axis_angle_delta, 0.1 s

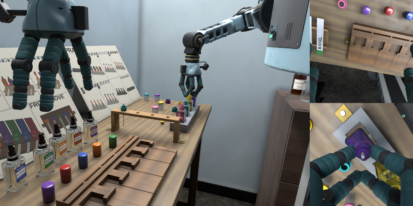R 316 -354 84, -1 0 -100, -62 78 0, 11, tips 18 -12 130, 19 15 131, -19 4 130, -19 -5 130. L 538 284 220, 0 0 -100, 0 -100 0, 112, tips 19 66 131, 19 -66 131, -19 -66 131, -19 66 131. Base. Camera 349 613 301, 11 -96 -27, -99 -13 4

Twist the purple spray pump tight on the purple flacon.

right position: 0.1 -0.2 -0.1; rotation: -0.06 -0.07 -1.00 5.8; gripper: 0.0; thumb: 0.0 2.6 -1.5; index: 0.0 -4.1 -3.0; middle: 0.0 -3.6 -3.1; ring: 0.0 3.6 -3.1
left position: 0.0 0.0 0.0
base: 0.0 0.0 0.0
